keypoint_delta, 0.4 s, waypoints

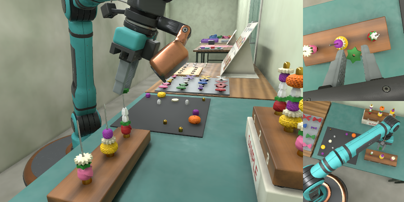R -66 113 442, -35 93 12, 31 0 95, 26. Camera 301, -1 32 95, 100 4 0

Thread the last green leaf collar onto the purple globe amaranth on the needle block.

R488501474500499503497500495
